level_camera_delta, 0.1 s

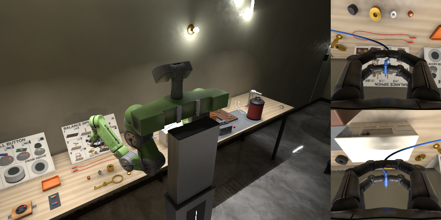R 75 832 1487, -23 91 35, -84 -1 -54, 0, tips 18 -6 129, 18 3 129, -18 10 129, -18 -10 129. L -468 834 1135, -23 91 36, -84 0 -54, 0, tips 19 6 129, 18 -3 130, -18 -10 129, -18 10 129. Base. Camera 1085, 0 45 89, 100 1 0

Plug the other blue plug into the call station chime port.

R504502501500500500500t500511492i500482486m500482489r500517489 L499501500500500500501t500488491i500519486m500517488r500482488 B500500500
